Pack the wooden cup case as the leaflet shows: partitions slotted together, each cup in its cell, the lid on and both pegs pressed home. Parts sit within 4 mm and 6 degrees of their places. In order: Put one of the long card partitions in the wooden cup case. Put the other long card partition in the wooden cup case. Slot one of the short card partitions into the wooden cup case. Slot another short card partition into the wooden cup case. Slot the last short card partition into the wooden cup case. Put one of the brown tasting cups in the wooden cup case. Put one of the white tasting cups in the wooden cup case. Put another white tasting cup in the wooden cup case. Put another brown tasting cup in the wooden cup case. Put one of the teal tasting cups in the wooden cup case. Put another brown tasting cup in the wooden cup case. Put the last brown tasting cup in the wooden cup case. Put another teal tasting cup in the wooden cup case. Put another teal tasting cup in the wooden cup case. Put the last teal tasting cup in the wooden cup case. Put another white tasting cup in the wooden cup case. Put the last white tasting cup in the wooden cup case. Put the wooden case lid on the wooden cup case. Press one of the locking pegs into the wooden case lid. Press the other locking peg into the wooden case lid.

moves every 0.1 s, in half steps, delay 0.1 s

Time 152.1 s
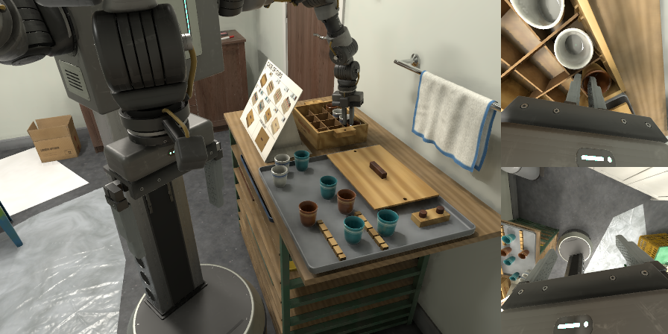C532 R470579333500600500431500428110e411502330 L583668580509600496586490449015e548542574

L499472498
L497466497e481476522
L499456496e477472527
Re500498500 L501450490e476470524
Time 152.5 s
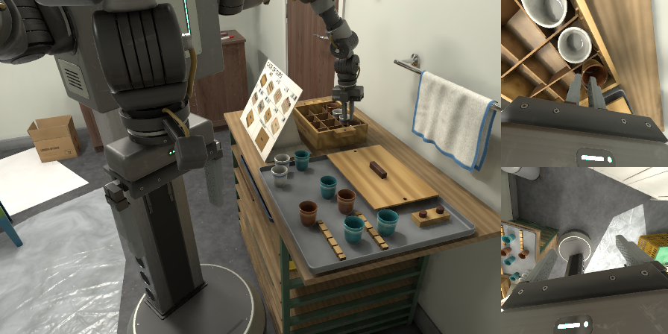C532 R470579333500600500431500428110e411501330 L582660579509599495586490450015e542536580

L498458470
L496470451
L496486430
L494498421499500502505
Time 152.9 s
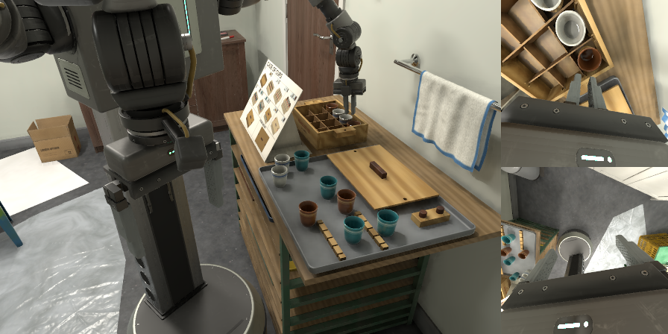C532 R470579333500600500431500428110e411501330 L582653572509599496586490450015e539533583

L494502415
L491502410500500500500
L490500405
L492498406
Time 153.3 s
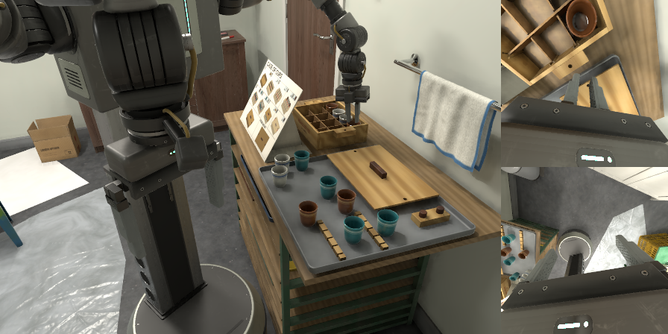C532 R470579333500600500431500428110e411501330 L580653553509600496586490450020e543534580

L492496406
L494494402
L494496407
L495500411500500500503
